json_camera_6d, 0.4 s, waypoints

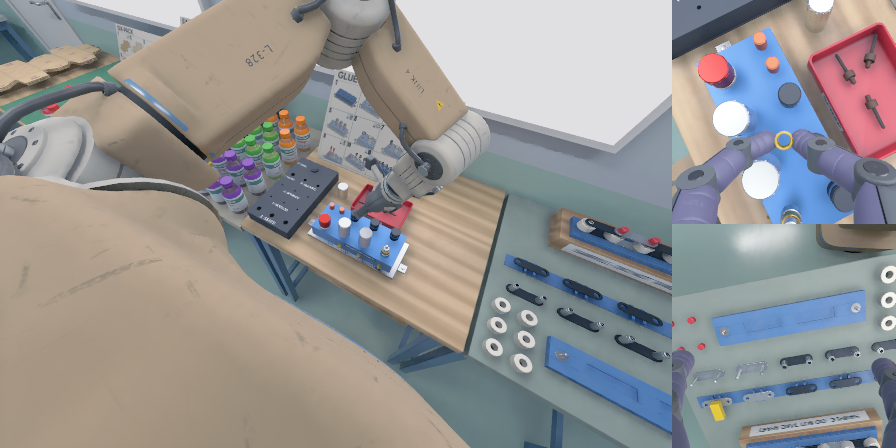R 614 221 213, 0 57 82, -72 -57 40, 126, tips 0 -74 146, 0 74 147. L 77 -32 597, -24 23 94, 83 -46 32, 9, tips 0 13 146, 0 -13 147. Base. Head 44 55. Camera 578, 0 -57 -82
{"right": {"position": [0.614, 0.221, 0.213], "rotation": [-0.696, 0.590, -0.410, -0.718, -0.570, 0.398], "gripper": 0.126, "thumb": [0.000, -0.074, 0.146], "index": [0.000, 0.074, 0.147]}, "left": {"position": [0.077, -0.032, 0.597], "rotation": [-0.503, -0.860, 0.080, 0.831, -0.457, 0.318], "gripper": 0.009, "thumb": [0.000, 0.013, 0.146], "index": [0.000, -0.013, 0.147]}, "base": [0.000, 0.000, 0.000], "head": [0.769, 0.961]}

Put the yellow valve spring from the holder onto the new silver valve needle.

{"right": {"position": [0.614, 0.222, 0.213], "rotation": [-0.696, 0.591, -0.409, -0.718, -0.570, 0.399], "gripper": 0.126, "thumb": [0.000, -0.074, 0.146], "index": [0.000, 0.074, 0.147]}, "left": {"position": [0.113, 0.011, 0.567], "rotation": [-0.504, -0.860, 0.083, 0.831, -0.456, 0.319], "gripper": 0.000, "thumb": [0.000, 0.009, 0.145], "index": [0.000, -0.007, 0.145]}, "base": [0.000, 0.000, 0.000], "head": [0.769, 0.961]}
